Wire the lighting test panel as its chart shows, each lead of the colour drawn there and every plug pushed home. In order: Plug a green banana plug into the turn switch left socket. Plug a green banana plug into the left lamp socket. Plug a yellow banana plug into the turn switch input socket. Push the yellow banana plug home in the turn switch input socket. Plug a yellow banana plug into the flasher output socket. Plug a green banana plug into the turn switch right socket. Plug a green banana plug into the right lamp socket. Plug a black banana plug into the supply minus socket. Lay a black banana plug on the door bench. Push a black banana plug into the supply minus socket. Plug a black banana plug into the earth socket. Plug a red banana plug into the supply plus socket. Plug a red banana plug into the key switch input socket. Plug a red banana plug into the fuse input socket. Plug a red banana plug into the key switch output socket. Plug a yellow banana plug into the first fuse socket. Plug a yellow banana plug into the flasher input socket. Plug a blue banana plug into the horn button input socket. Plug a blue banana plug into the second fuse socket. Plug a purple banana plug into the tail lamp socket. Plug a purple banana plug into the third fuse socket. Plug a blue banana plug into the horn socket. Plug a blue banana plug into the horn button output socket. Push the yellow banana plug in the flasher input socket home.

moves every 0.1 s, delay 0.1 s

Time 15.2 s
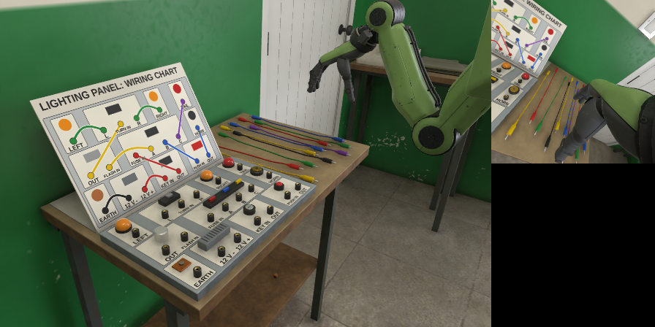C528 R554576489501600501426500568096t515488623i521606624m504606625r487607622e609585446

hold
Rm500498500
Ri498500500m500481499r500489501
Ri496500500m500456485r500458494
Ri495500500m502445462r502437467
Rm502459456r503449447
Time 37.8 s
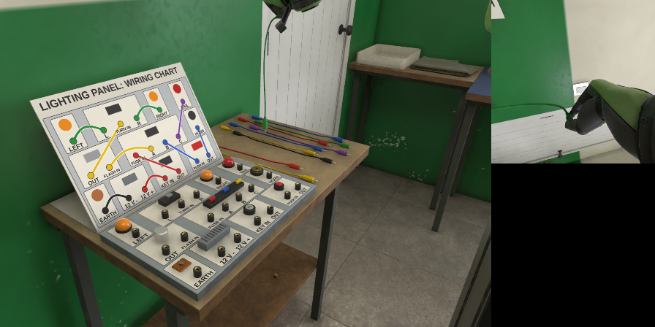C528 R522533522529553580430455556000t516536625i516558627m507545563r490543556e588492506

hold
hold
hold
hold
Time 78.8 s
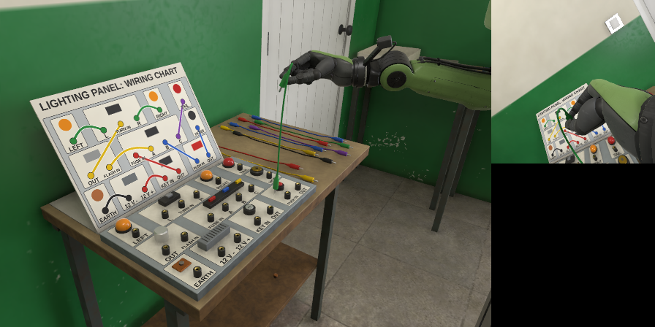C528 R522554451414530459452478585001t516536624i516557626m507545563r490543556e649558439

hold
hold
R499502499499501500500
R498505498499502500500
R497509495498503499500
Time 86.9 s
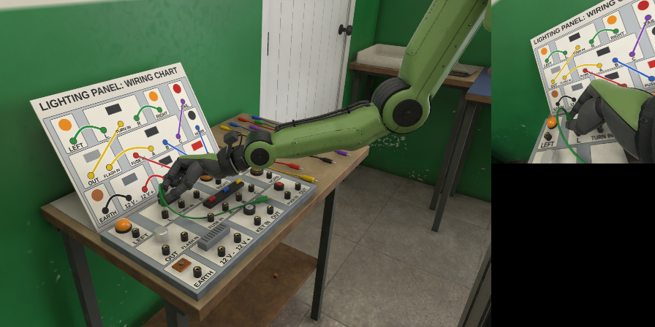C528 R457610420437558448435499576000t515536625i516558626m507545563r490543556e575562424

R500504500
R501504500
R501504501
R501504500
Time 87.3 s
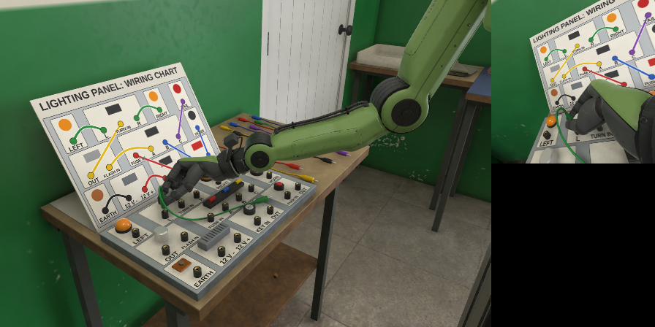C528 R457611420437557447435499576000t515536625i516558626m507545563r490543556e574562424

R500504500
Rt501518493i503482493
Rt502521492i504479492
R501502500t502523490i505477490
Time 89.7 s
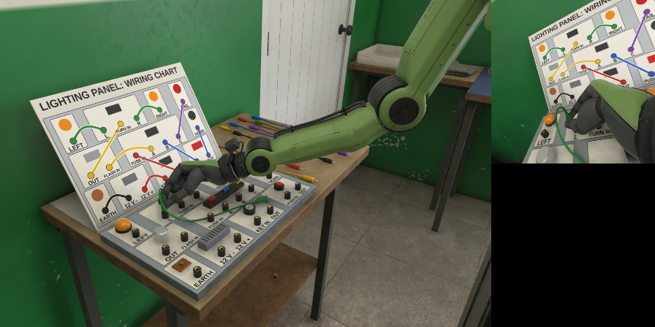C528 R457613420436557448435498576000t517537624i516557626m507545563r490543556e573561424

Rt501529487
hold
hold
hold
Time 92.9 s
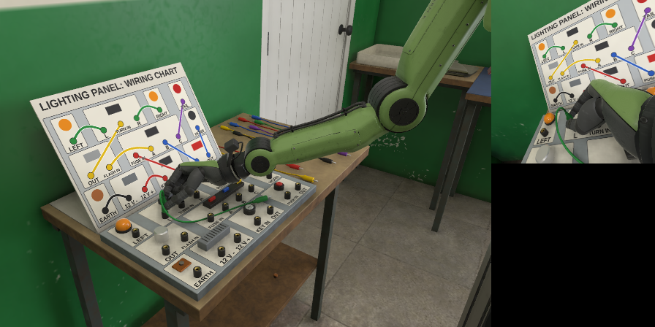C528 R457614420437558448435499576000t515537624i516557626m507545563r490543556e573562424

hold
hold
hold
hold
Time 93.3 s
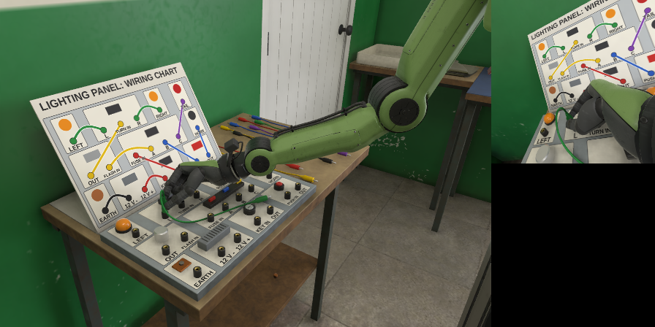C528 R457614420437558448435499576000t515537624i516557626m507545563r490543556e573562424

hold
hold
hold
hold
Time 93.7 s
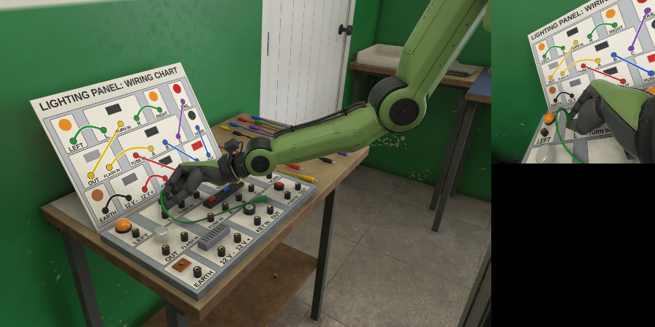C528 R457614420437558448435499576000t515537624i516557626m507545563r490543556e573562424

hold
hold
hold
hold
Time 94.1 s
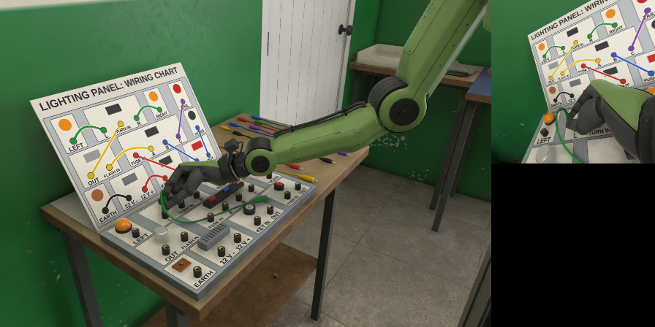C528 R457614420437558448435499576000t515537624i516557626m507545563r490543556e573562424

hold
hold
hold
Rt502521492i504479491
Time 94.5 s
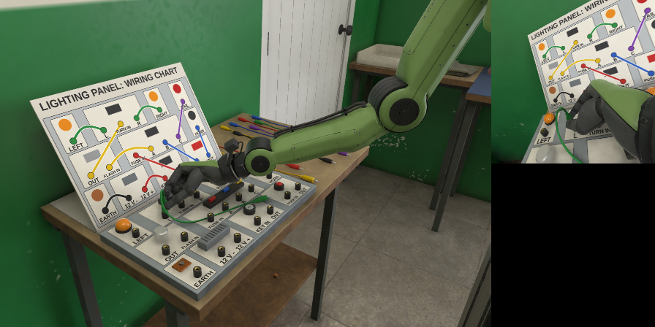C528 R457614420437558448435499576000t515537624i516557626m507545563r490543556e573562424

Rt500506498i501494498
Rt500499500i500501500
Rt500498500i500502500
Rt500497500i500502500
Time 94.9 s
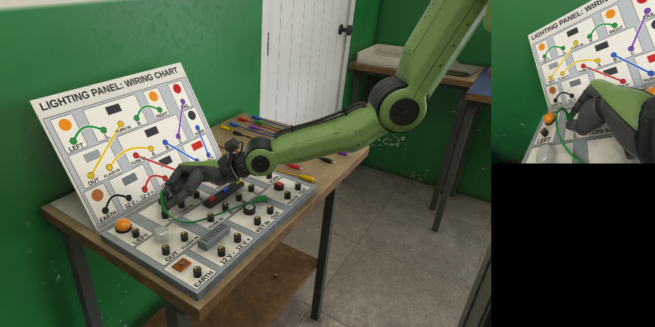C528 R457614420437558448435499576002t515535625i516560627m507545563r490543556e573562424

Rt500496500i500504500m500500501
Rt500491500i499509499m500501503r500498505
Rt500494500i499507499m500500505r500499505
Ri499504499m500499504r500499505
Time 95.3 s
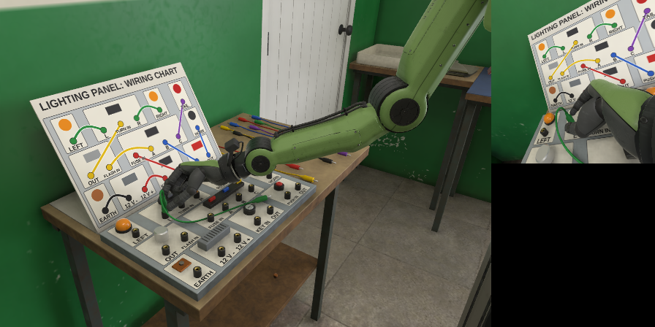C528 R457614420437558448435499576012t515529625i515566626m507545565r490542559e574562424

Rm500497506r500499505
Ri500499500r500499505
R501497501500500501500m500499504
R503494503500500503500
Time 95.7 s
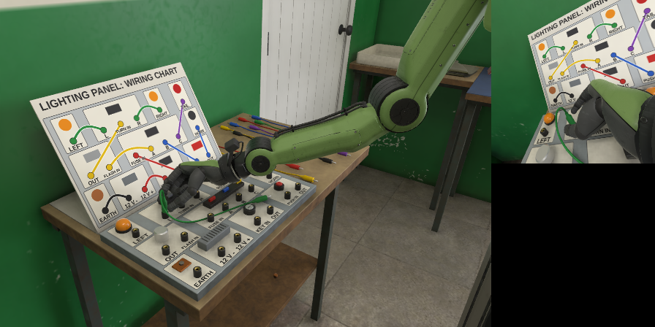C528 R457614420437558448435499576013t514527624i515568625m507542571r490541565e574562424

R506490505500501506500m500501502
R507486506501501508500
R508484506501500508500
R509484506501500508500m499501501
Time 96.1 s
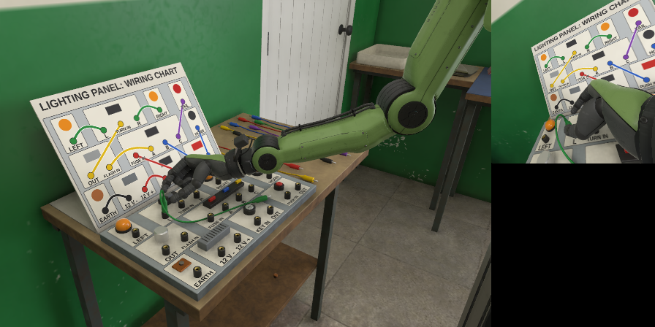C528 R460608422432552449436492577013t514527625i515567625m507543573r490541566e578563425

R509484506501500508500
R507485505501500507500
R504491503500500504500
hold
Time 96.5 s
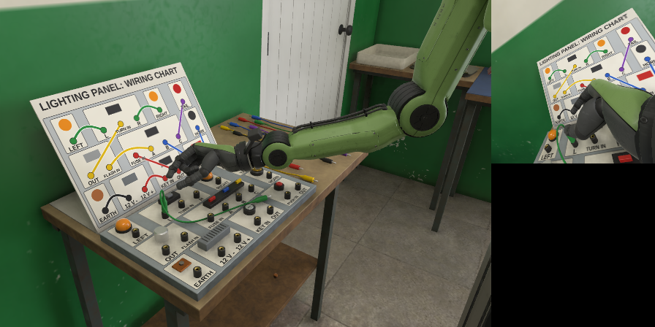C528 R463601425427546450438485577014t514527625i515567625m506544574r490541566e584565426

hold
hold
hold
R503496502i500499500
R506492507500501499500
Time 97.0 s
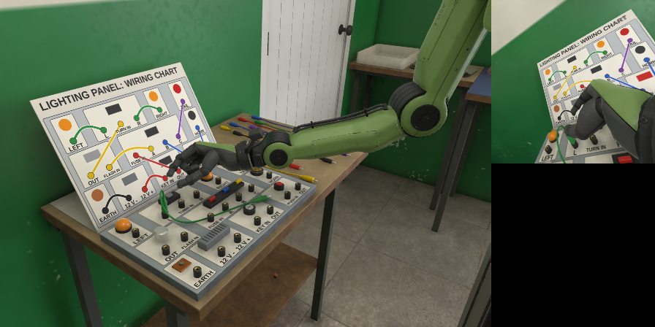C528 R463601425426545450438485577014t514527625i515567626m506544574r490541566e585565427

R515488517500501495500
R524486526500502492500
R531490532501503489500
R534495533503503487500
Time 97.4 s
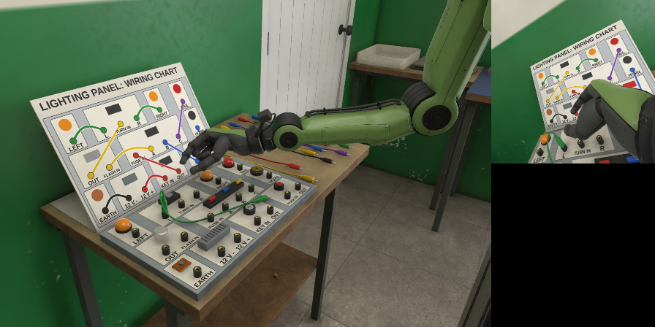C528 R471596433429552452439490579013t514527625i515567626m506544574r490541566e593566431

R536500531504503485500
R537504529504504484500
R537506528504504483500
R537507527504505483500
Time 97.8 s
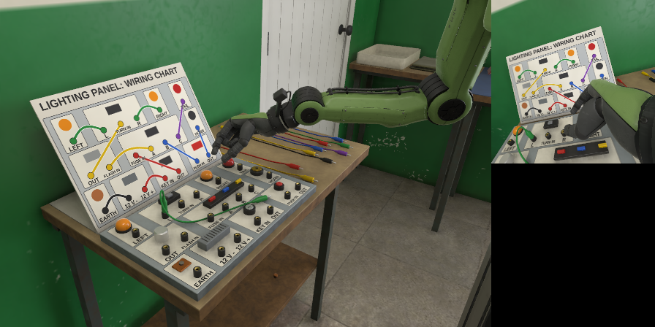C528 R487598447441569458442500581013t514527625i515567626m506544574r490541566e605565443

R536507526504505484500
R535507525504505484500
R536507524505506484500
R536506524505506484500
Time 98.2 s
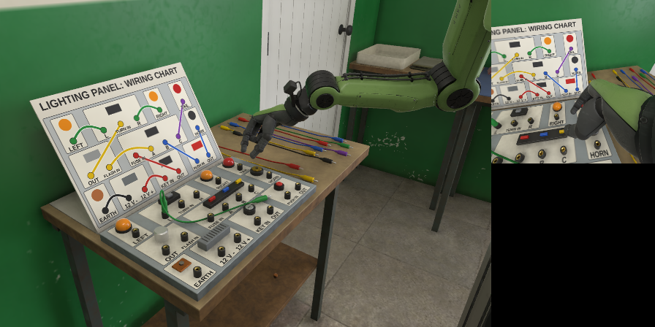C528 R503602458456583467449508586013t514527625i515567626m506544574r490541566e614561454

R536506523505507484500
R535505522505508484500
R534504521505508484500
R534503521505508485500
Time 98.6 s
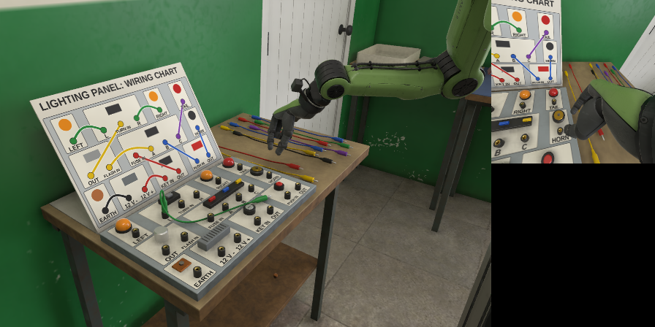C528 R519605468474594476461512591013t514527625i515567626m506544574r490541566e619556462

R535502521505508485500
R536501521506509485500
R536500520506509485500
R535500519506510486500
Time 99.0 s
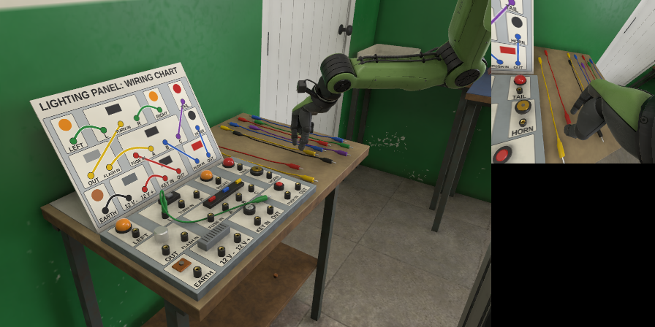C528 R536607478493599486476512596013t514527625i515567626m506544574r490541566e622552468

R535501519506510486500
R536501519506510486500
R536501518506510487500
R536500518506511487500
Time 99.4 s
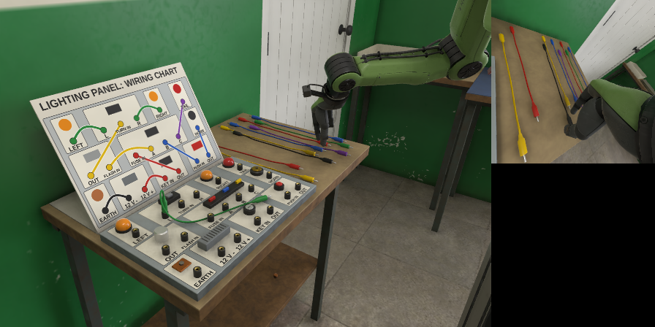C528 R552607487511599494493507600013t514527625i515567626m506544574r490541566e625548472

R536499517506511487500
R536498517507511487500
R534499515506510488500
R532500513506509489500
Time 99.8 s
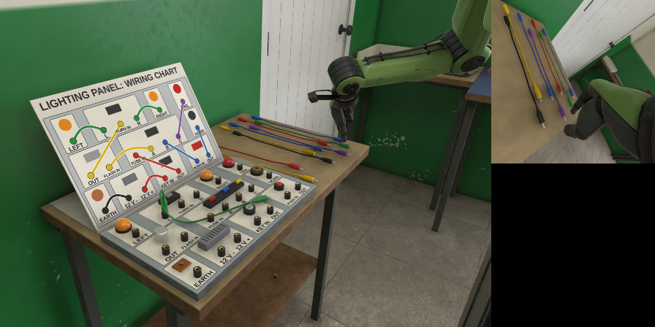C528 R569607494529596500509497600013t514527625i515567626m506544574r490541566e627545475

R527500510505508491500
R521499507504506493500
R514500504503504495500
R508500503501503497500
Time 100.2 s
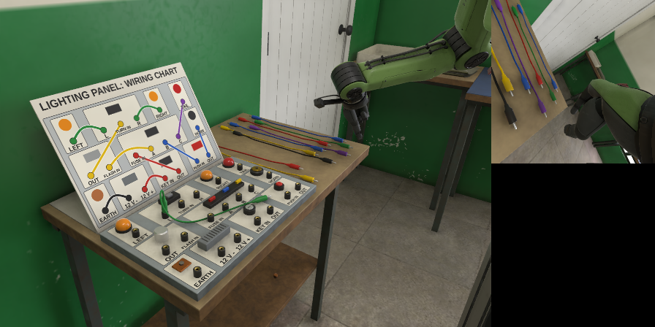C528 R580607498540592502519489598013t514527625i515567626m506544574r490541566e629544476

hold
R501500500500500500500
R500500500
hold
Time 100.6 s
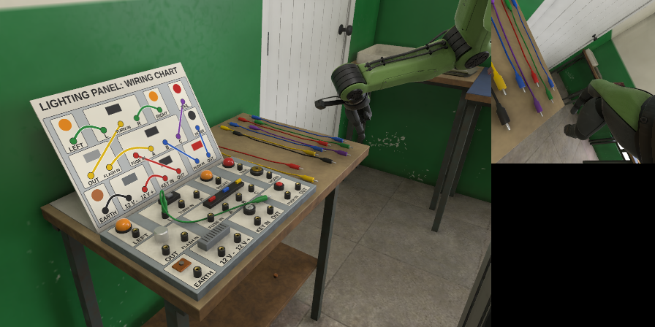C528 R582607499542591502521488597013t514527625i515567626m506544574r490541566e629543476

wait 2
B500500503
B500500510
B500500521
B500500533
